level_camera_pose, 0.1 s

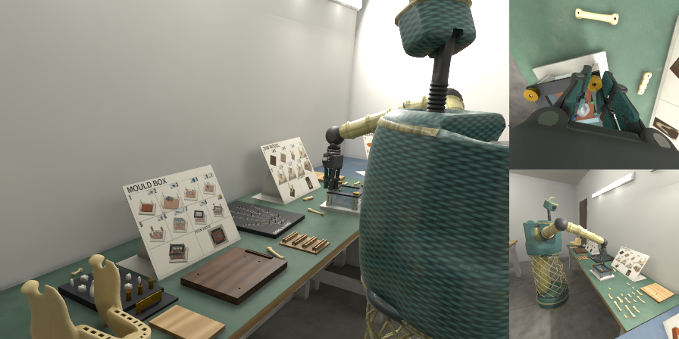R 375 512 1970, 0 100 0, -56 0 83, 20. Base. Camera 1487, 1 22 97, 100 -4 0
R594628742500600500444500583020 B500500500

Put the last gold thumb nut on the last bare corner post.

R594630742500600500444500583000
